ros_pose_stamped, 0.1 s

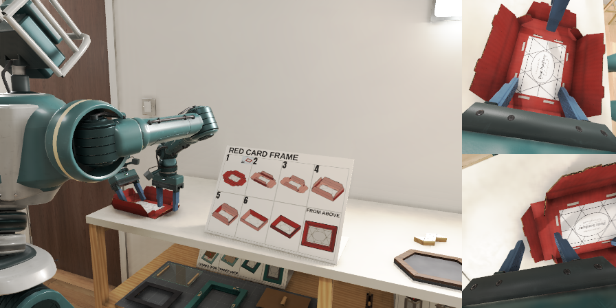R 488 -48 830, 0 4 -100, -2 100 4, 60. L 486 116 817, 1 -54 -84, -100 -1 0, 80. Base. Camera -461 -854 1287, 85 48 -21, 50 -87 1
right_pose: {position: {x: 0.4880, y: -0.0482, z: 0.8297}, orientation: {x: -0.010, y: 1.000, z: 0.020, w: 0.001}}
right_gripper: {position: 0.0603}
left_pose: {position: {x: 0.4862, y: 0.1164, z: 0.8169}, orientation: {x: 0.682, y: -0.675, z: 0.201, w: 0.199}}
left_gripper: {position: 0.0801}
base: {forward: 0.0000, left: 0.0000, turn_left: 0.000}

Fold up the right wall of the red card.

right_pose: {position: {x: 0.4905, y: -0.0331, z: 0.8207}, orientation: {x: -0.009, y: 1.000, z: 0.020, w: 0.001}}
left_pose: {position: {x: 0.4859, y: 0.1163, z: 0.8013}, orientation: {x: 0.683, y: -0.677, z: 0.196, w: 0.194}}
left_gripper: {position: 0.0800}
base: {forward: 0.0001, left: -0.0001, turn_left: 0.000}
